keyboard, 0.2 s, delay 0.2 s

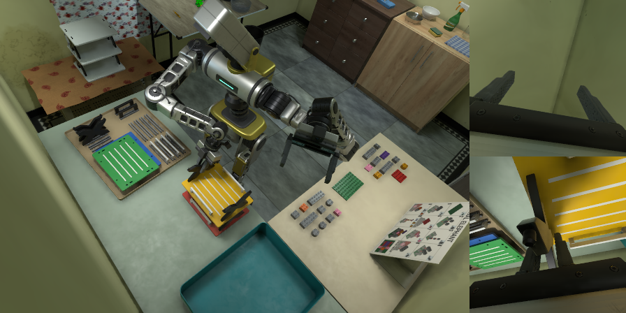R -16 1093 705, -32 91 -28, 65 -1 -76, 24. L 260 616 412, -34 17 -92, 94 0 -35, 110. Base. Camera 1268, 10 81 58, 99 -12 0

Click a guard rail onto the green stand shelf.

R> a5 r37 w10 q2
